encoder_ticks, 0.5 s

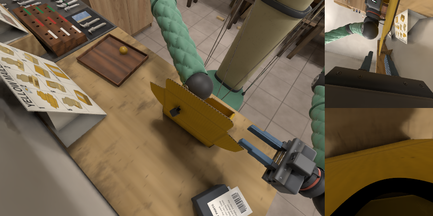R joints 54 12 -83 80 55 -82 58, 731 122 21, 0 0 -100, 17 -99 0, 34. L joints 17 19 9 88 106 -92 111, 767 310 266, 13 -99 0, 99 13 -8, 34. Torso joints 890. Base. Camera 1007 244 612, -33 -32 -89, -76 65 5
2659,2189,1099,2953,2671,1119,2705,34,2238,2260,2152,3046,3256,996,3316,34,890,0,0,2048

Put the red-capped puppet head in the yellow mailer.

2659,2192,1100,2955,2671,1119,2705,0,2238,2260,2152,3046,3256,996,3316,34,890,0,0,2048
